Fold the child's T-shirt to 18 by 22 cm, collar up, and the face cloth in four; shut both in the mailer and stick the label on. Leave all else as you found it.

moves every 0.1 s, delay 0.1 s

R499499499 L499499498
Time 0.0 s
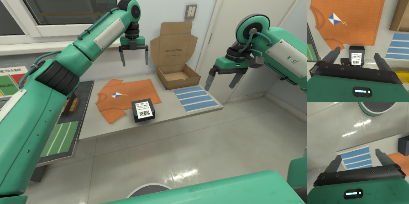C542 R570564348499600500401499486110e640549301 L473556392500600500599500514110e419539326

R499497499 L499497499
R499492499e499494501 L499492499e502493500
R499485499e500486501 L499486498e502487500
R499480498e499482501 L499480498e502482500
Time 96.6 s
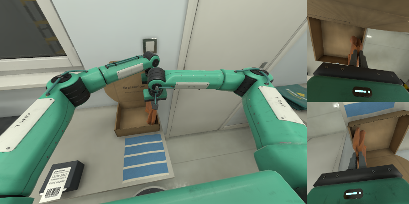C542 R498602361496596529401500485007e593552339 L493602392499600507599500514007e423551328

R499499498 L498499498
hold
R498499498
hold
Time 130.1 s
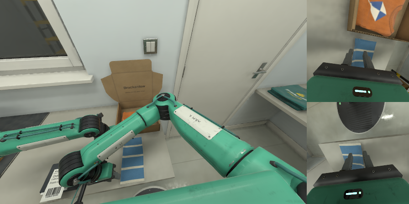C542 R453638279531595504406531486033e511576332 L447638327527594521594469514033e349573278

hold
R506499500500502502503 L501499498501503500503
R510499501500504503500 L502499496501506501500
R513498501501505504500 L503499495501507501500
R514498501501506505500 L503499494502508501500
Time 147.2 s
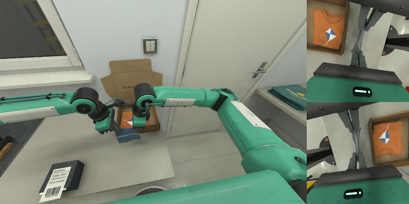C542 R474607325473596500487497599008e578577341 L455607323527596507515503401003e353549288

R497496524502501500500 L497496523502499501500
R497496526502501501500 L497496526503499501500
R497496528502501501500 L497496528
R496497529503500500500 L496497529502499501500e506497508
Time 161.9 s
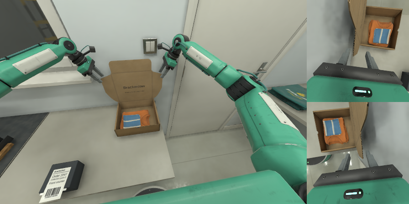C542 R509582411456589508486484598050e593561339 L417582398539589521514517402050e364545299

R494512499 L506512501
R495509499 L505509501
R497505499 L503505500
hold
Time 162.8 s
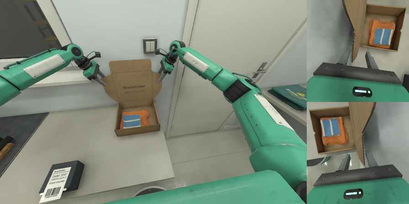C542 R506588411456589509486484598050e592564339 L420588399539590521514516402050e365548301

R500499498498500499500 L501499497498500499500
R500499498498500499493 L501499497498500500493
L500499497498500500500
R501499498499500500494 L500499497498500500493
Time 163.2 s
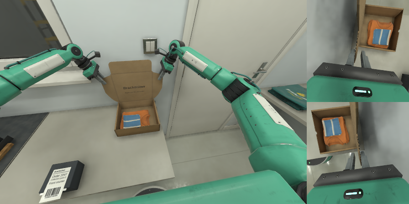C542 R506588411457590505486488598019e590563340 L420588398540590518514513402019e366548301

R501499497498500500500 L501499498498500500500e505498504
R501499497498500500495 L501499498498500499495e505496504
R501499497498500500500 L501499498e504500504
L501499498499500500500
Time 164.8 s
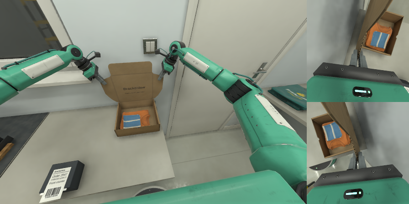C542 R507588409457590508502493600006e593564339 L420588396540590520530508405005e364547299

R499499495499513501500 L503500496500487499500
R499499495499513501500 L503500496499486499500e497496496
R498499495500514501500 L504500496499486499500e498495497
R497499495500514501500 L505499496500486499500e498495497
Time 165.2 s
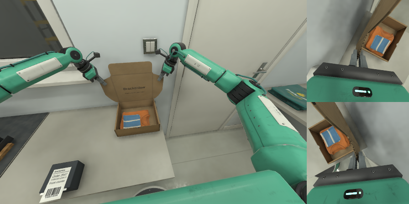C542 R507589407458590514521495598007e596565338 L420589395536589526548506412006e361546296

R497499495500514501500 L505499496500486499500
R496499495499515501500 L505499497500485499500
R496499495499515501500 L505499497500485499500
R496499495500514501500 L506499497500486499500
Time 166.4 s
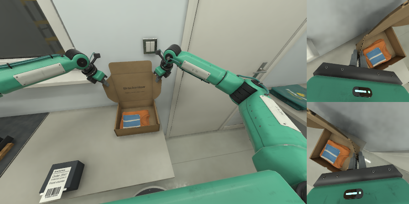C542 R504589404469590532570498571006e597564337 L424589392520589540587502451006e360539294

R499499498500501500500
hold
hold
R498499498500503500500 L503498498501497500500
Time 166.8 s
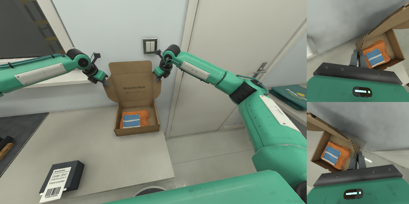C542 R503589403470589534573499568006e597564337 L425589392518590541589502455006e360539294

R497498497500506500500 L505498497501493500500
R496498496500508500500 L505498497500491500500
R496498496500509500500 L506498497500490499500
R501499499500500500500 L500499499500500500500
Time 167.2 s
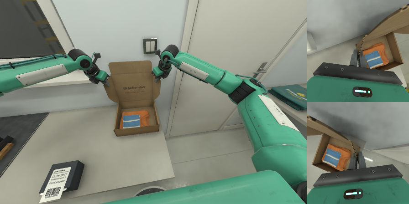C542 R502589403473589536579499561006e596563337 L426589392514589543593502464005e361538294

hold
hold
R500499499
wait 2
R499499497501503500500 L502499497501497500500
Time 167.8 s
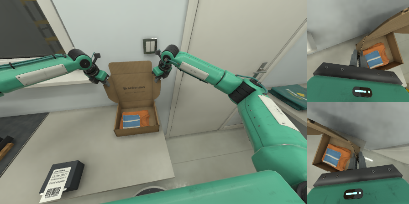C542 R503589403473590535578499563007e596563337 L426589392515589542593502462006e361538294

R498499495502506500500 L504499495501494500500
R498499494502509500500 L505499494501491500495
R497499494502510500495 L505499495501490500500
R498499495501512500500 L504499497501488500500
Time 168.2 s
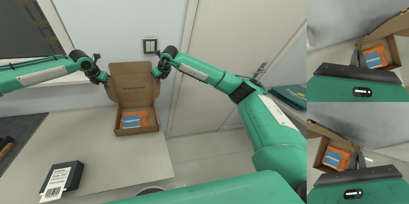C542 R502589401475589539582498557007e596563338 L427589390512589544595502469003e361538294

R497499496501512501500 L505499498501488499500
R496499497501513501500 L505499498501487499500
R495499497500513500500 L506499498500487499500e510494509
R497499498500514500500 L505499499500486500500e511492509
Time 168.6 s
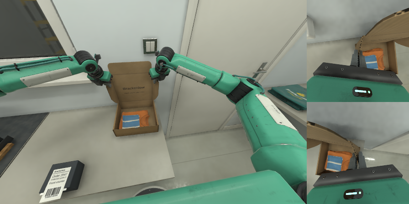C542 R500589400481588543591499542003e593563339 L429589390505588547599502487002e363536296

R497499497500515500500 L505499499501486500500
R496499497500515501500 L505499499501486500500
R496499498500514501500 L505499499500486500500
R495498498500514500500 L505499500500486500500
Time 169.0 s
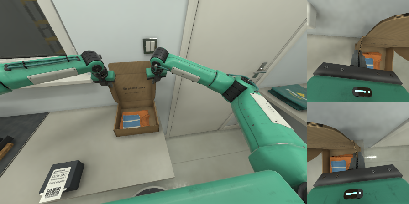C542 R498589399490588546598500522002e588563340 L431589390496588547600501507002e367534299

R495498498500513500500 L505499500500487500500
R495499499500512500500 L505499500500488500500
R496499499500512500500 L505499500501488500500
R496499498500511500500 L505499500501489500500
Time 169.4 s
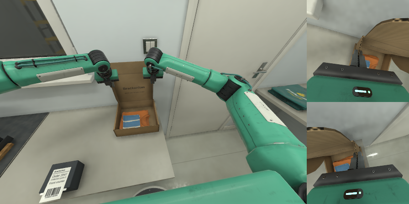C542 R496589399498588547600501502002e583562342 L433589390488589545596499527002e371533303

R496499498500510500500 L505499500500490500500
R496499499500508500500 L504499500500492501500e512496508
R497499499501506500500 L504499500500494501500
R498498498501503500500 L503499500501496501500
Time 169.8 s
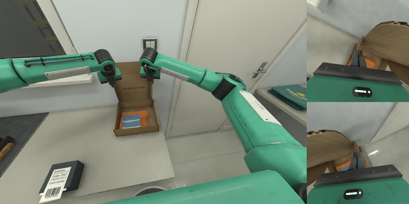C542 R494589399505588546599502486002e578562343 L435589390482589543591498541002e375531306

R498498498500501499500
R499498498500500499500
R499499498 L501499498500501501500
hold
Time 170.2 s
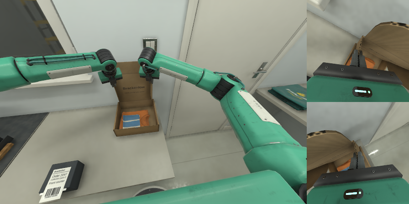C542 R494589399507588546598502483002e577562343 L435589391481589542589498545002e376531306

hold
R499499498501499499506 L502499499500501501506
R500499496502498499500 L502500496502502501500
R501500492504496500500 L502501492504503502500
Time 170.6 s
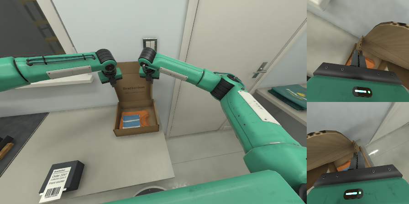C542 R494589399506588546599502483002e577562343 L435589391481589542589498545002e376531306

R502501490505495500500 L501502489505505502500
R502501489505495500500 L501502488505506502500
R502502488506495499500 L501503488506506502506
R502503487507494499500 L501504487506506502500
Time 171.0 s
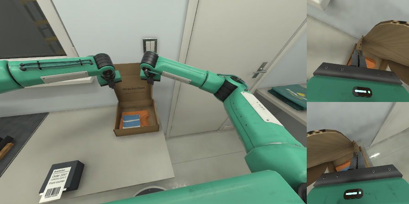C542 R495589396503585553599503488002e581563342 L435589387482585549592497539002e372531303

R503504486507493499506 L501505486507506502500
R503504486508493499500 L501505485507506502500
R503505486508495500500 L501506485507505503500e491503493
R502505486508496500500 L501506486507504502500e493503494
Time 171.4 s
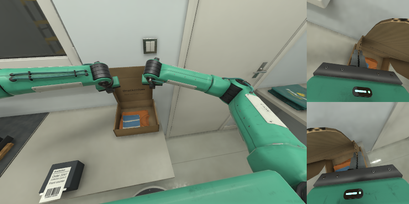C542 R496591391499579562600503497003e587565340 L435591382484579560595496531002e367533299

R502506486508497500500 L502507487507502502500
R501506487508499500500 L503507487507501501500
R501506488507500500500 L502508488507500501500
R501506489506500500500 L502508489506500501500
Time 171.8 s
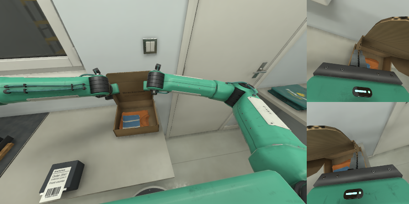C542 R497594386496570571600504501003e591568339 L435594377484570569596495528003e363535297

R501506489506499500500 L502507490505501501500
R501506490505499500500 L502507491505501501500
R500505491504500500500 L502507491504500501500
R500504493503500500500 L502505493503500500500
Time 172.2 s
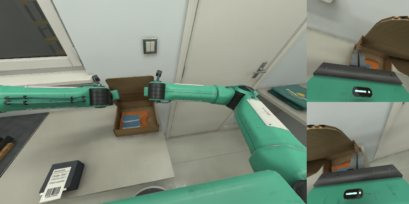C542 R498597382496563578600505502003e593571338 L435597373483563576596493527003e362539296

R500502495502499500500 L502503495
hold
hold
hold
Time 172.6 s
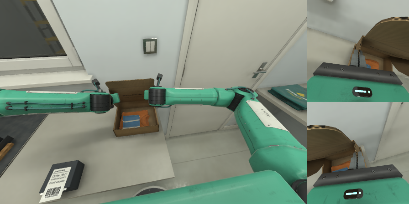C542 R498598380495560580600506502003e594572337 L435598371483560578596492527002e362540296

R499502496501500500500e499498501 L501503496501500500500
R500505493504500500500e500502500 L502506493504500501500e501504503
R500507491506499500500 L502508491506501501500
R501508490506499500500 L503509490506501501500
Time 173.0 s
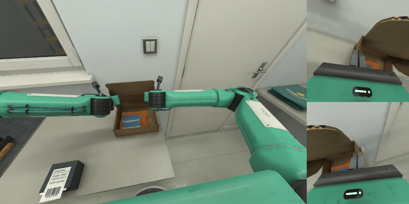C542 R498599379495556583600506502003e594573337 L436600370483556581596492526003e362541297

R500509489507500500500e499499501 L503511489507500501500
R500511488508500501500e495475506 L503512489507500501500
R499512487508499501500e487444512 L502513489508501501500
R499512487508499500500e472426514 L502514489508501501500
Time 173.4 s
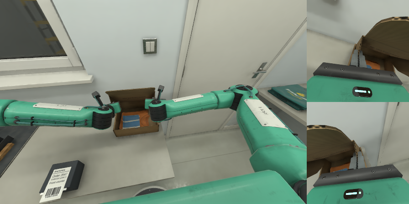C542 R498604375494545589600508502003e594570338 L436605365482545587596490526003e361547297

R500513488508500500500e455424511 L502514489508501502500
R501513490508500500500e445429507 L503514490508501502500
R502513491508500500500e439446502 L504514490508501501500
R502512492507500500500e441463499 L504513491508501501500
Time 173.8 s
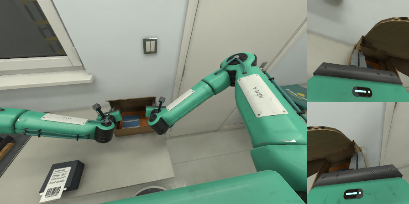C542 R499609370493532595600509504003e577540343 L437610361481533593596488524003e363555299

R503512492507500500500e448479498 L503513492508501502500
R502511493507500500500e453490497 L503512493507501502500
R502509495506501500500e462497497 L503511495505500501500
R501507496505501500500e472501498 L502509496504500500500e502516499
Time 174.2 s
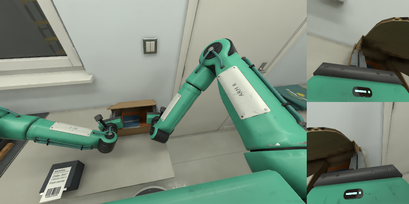C542 R499615367493520598599510505003e554529342 L437616358481521596597487522003e365562301

Re484501499 Le500512498
L501502498
R501500499
hold
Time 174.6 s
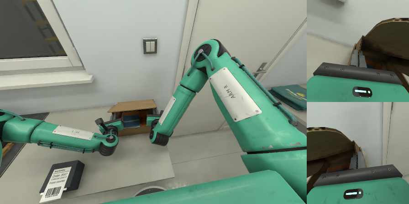C542 R499616366493517598599510505003e547530342 L437618358481518597597486522002e365566301

L502501499500500501500
R500499499500499498500 L501501499500501502500e498504498
R500498499500499497500 L500500499499502503500e494504494
R500498499 L500500499499503504500e494504493
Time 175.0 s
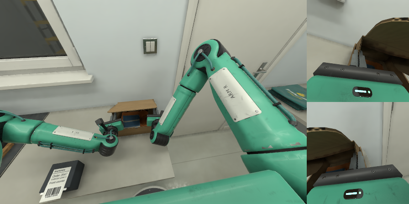C542 R499616366492517598599508506003e546530342 L437618358481517597597488521002e365567300

R500499499499500498500 L500500499499503505500
R500499499499499497500 L500501498499503505500e495501495
R500498499499499497500 L500500499499503504500
hold
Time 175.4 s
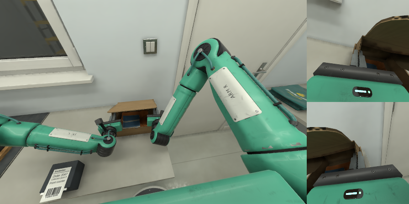C542 R500616366492517598600505508003e546529342 L436618358484517597598494517002e362568298

R500499499500500498500
hold
hold
L502500499499501501525
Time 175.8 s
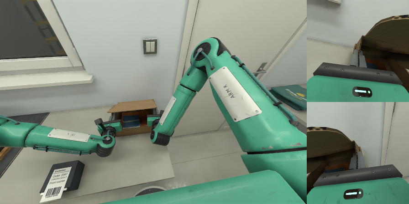C542 R500616366492517598600504508003e546529341 L436618358485517597598495516002e362568297

hold
hold
hold
hold
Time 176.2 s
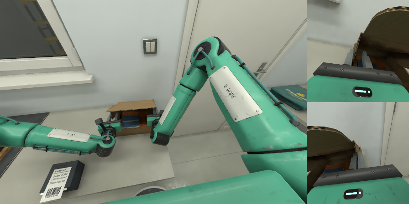C542 R499616366491518598600503508003e546528341 L436618357485518597599495516027e362568297

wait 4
L501499498
L501499496
L502498493
L502498491
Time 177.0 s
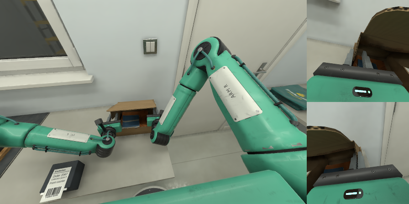C542 R499616366491518598600503508003e546528341 L436618357485518597599496516027e362568297

L503497488
L503497486
L504497486
L504497485e498513494
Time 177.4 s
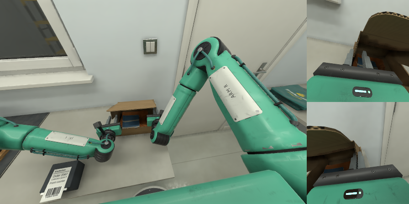C542 R499616366491518598600503508003e546528341 L437617352485518597599496516027e361569296

L503497486e497513493
L502496487
L502496490501502500500
L501497493501504500504
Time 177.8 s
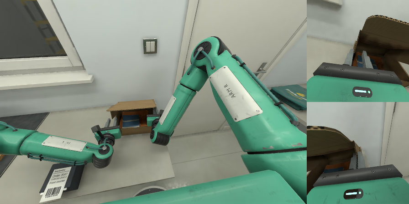C542 R499616366492518598600503508003e546528341 L438616346486518597599495515027e360573294

L497498495500506501500
L494498495500508501500e482494477
L490498495501509501500e477494469
L487498495501509501500e475493464
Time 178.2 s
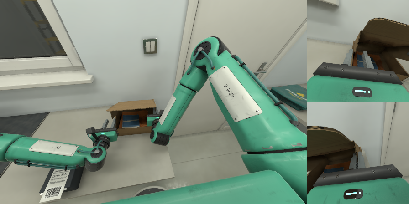C542 R499616366492518598600503508003e546528341 L436616344495517598600496506031e355571288

L485497495500509501500e474494457
L484498495500509500500e475495453
L484498495500509500500e478491455
L484497496501510501500
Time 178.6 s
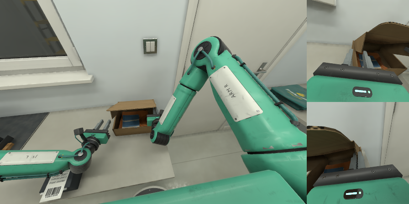C542 R499616366492518598600503508003e546528341 L429615342508517598600497492031e344568270

L487497497501510501500
L490497497500509501505
L494496497501510504500
L498496497502510506500
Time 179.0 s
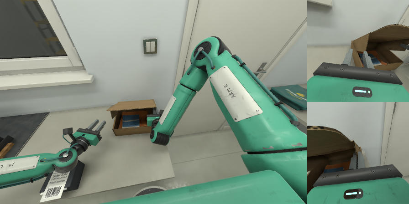C542 R499616367492518598600503508003e546528342 L424614342522516596598499478036e338564254

L501494498504510509500
L502491499505511512500
L501490498505511514500
L502488498506511514500
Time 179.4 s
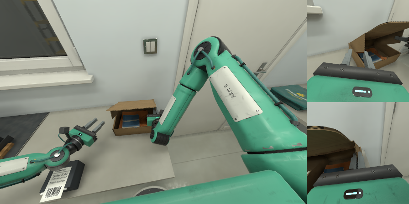C542 R500616366492518598600503508003e546528341 L423611341534515593592516463036e336561246

L502487498506510514500
L502486498505510513500
L503486498505511513500
L502486498505511513505
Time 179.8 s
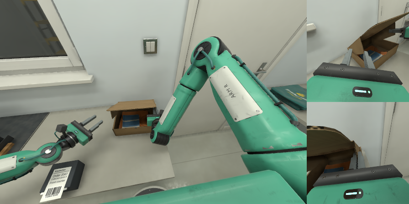C542 R500616367492518598600503508003e546528342 L424606340545516588580537452036e335559239

L502486498505510513500
L502487498506510513500
L503488498506510513500
L502490498505509512500
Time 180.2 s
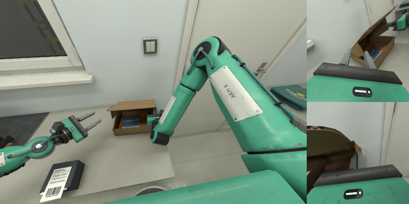C542 R500616367492518598600503508003e546528342 L424601340555519581562556445041e334557233

L502491498504509511500
L503492499504508511503
L504494498504507509500
L505494498503506508497
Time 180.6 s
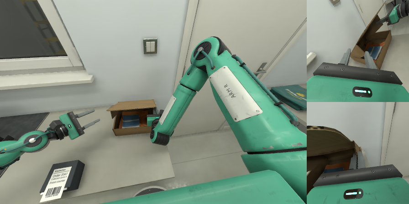C542 R500616367492518598600503508003e546528342 L425598340562524575545568442044e334556231

L505494498503506508500
L506493499503506508500
L506496498502505507500
L507496498503505507500
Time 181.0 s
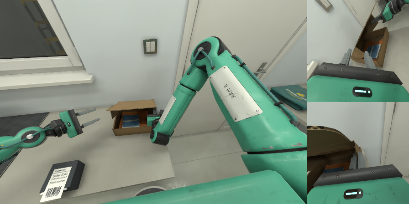C542 R500616367492518598600503508003e546528342 L426596339565527571533575442041e334554231

L507495498503505507500
L507495498502505506503
L507496498502505506500
L506497499502504506497
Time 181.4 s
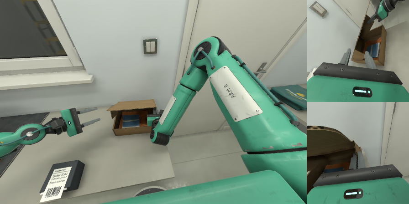C542 R500616367492518598600503508003e546528342 L428595339568531567519580443044e334551233

L506498499502504505500e499498505
L507497498502504505500e500501505
L506498498502503505500e500501505
L506497499502503504500
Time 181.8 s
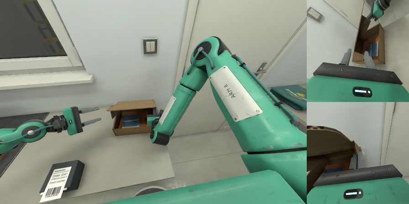C542 R500616366492518598600503508003e546528341 L430594338569535563509583445041e334550235

hold
L503499499500500501503
hold
L502498499500500500497
